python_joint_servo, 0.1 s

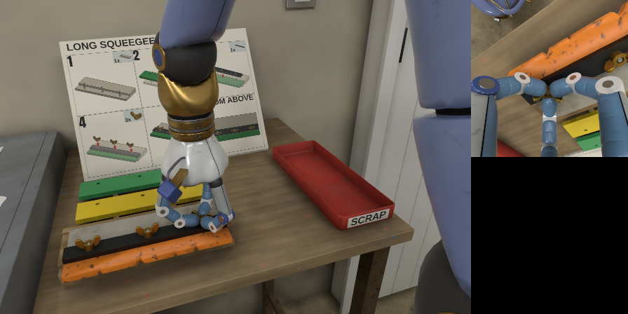R joints 13 21 12 123 -7 36 -9, 434 -16 50, 0 0 -100, 97 22 0, 8, tips 0 -13 130, 9 4 130, -12 7 131. Torso joints 531. Base. Camera 57 170 381, 74 -49 -46, -57 -82 -2
arm.servo_j([0.221, 0.373, 0.203, 2.147, -0.126, 0.633, -0.154])
arm.gripper.move(0.008)
arm.move_thumb(0.000, -0.013, 0.130)
arm.move_index(0.009, 0.004, 0.130)
arm.move_middle(-0.012, 0.007, 0.131)
torso.move(0.531)
base.move(0.000, 0.000, 0.000)

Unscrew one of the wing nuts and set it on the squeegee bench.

arm.servo_j([0.327, 0.383, 0.325, 2.150, -0.204, 0.638, -0.625])
arm.gripper.move(0.000)
arm.move_thumb(0.000, -0.007, 0.126)
arm.move_index(0.001, 0.000, 0.124)
arm.move_middle(0.000, 0.001, 0.124)
